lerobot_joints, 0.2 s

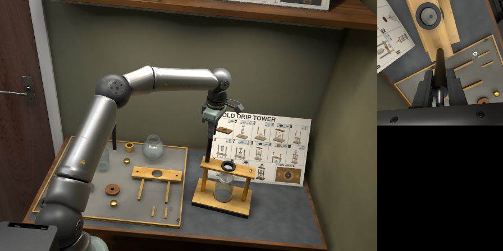R joints 9 52 -61 69 44 82 50, 520 -397 1109, 0 0 -100, -91 41 0, 17. Torso joints 586. Base. Camera -553 -290 1910, 81 -2 -59, 4 -100 8
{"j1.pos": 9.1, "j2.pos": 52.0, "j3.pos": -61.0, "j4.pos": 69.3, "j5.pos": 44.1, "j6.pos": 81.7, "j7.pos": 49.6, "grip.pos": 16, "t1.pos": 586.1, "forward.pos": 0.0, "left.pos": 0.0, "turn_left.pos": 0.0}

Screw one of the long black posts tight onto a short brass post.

{"j1.pos": 7.4, "j2.pos": 53.7, "j3.pos": -65.0, "j4.pos": 69.7, "j5.pos": 47.2, "j6.pos": 83.1, "j7.pos": 68.8, "grip.pos": 0, "t1.pos": 586.2, "forward.pos": 0.0, "left.pos": 0.1, "turn_left.pos": 0.0}
